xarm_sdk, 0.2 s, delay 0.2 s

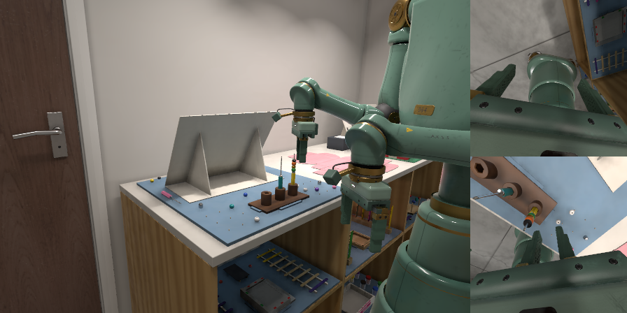R 358 -232 935, 0 0 -100, -7 -100 0, 26. L 334 100 848, 0 0 -100, 0 -100 0, 110. Base. Camera 657 617 1142, -9 -97 -23, -100 10 0
right.set_servo_cartesian([357.5, -232.3, 935.3, -179.8, 0.0, -4.2])
right.set_gripper_position(200)
left.set_servo_cartesian([334.3, 99.5, 847.6, -180.0, 0.0, 0.0])
left.set_gripper_position(850)
base.move(0.0, 0.0, 0.0)

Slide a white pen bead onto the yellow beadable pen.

right.set_servo_cartesian([352.4, -248.6, 923.7, -180.1, -0.1, -20.7])
left.set_servo_cartesian([334.4, 99.4, 847.6, -180.0, 0.0, 0.0])
base.move(0.0, -0.1, 0.0)
